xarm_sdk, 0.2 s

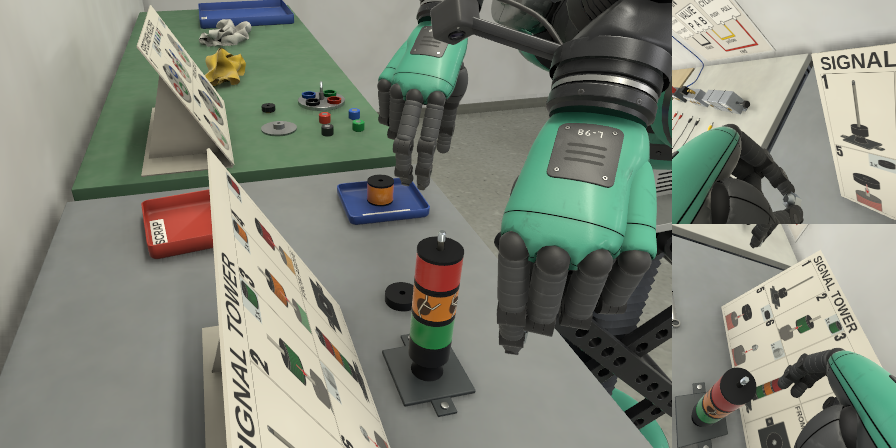R 432 237 264, -1 -1 -100, 60 80 -1, 75, tips 15 1 124, 24 91 125, 6 92 125, -10 41 66, -22 39 60. L 457 512 272, 1 0 -100, -56 -83 -1, 2, tips 15 -35 124, 16 -58 125, 6 -45 63, -10 -43 56, -22 -42 51. Base. Camera 614 761 518, -13 -84 -53, -99 15 -1
right.set_servo_cartesian([432.2, 236.9, 263.5, -179.2, 0.1, 143.1])
right.set_gripper_position(665)
right.move_thumb(14.9, 1.5, 124.2)
right.move_index(24.0, 91.4, 125.3)
right.move_middle(6.2, 91.8, 124.9)
right.move_ring(-10.0, 40.6, 65.7)
right.move_little(-21.6, 38.8, 59.6)
left.set_servo_cartesian([457.0, 512.3, 272.0, -179.6, -0.2, -34.3])
left.set_gripper_position(13)
left.move_thumb(15.3, -35.3, 123.9)
left.move_index(16.3, -58.4, 124.9)
left.move_middle(6.4, -45.3, 63.0)
left.move_ring(-10.3, -42.9, 56.1)
left.move_little(-21.9, -41.7, 51.3)
base.move(0.0, 0.0, 0.0)

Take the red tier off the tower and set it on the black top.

right.set_servo_cartesian([433.2, 282.3, 261.1, -179.9, 0.0, 145.6])
right.move_thumb(15.0, 1.6, 124.3)
right.move_index(23.9, 91.2, 125.2)
right.move_middle(6.1, 91.9, 124.9)
right.move_ring(-10.0, 40.6, 65.3)
right.move_little(-21.4, 38.7, 59.6)
left.set_servo_cartesian([457.0, 512.3, 272.0, -179.6, -0.3, -34.3])
left.set_gripper_position(0)
left.move_thumb(16.2, -46.2, 120.3)
left.move_index(17.0, -47.6, 122.0)
left.move_middle(6.4, -44.8, 63.2)
left.move_ring(-10.6, -42.5, 55.6)
left.move_little(-21.2, -40.9, 51.4)
base.move(0.1, 0.0, 0.0)
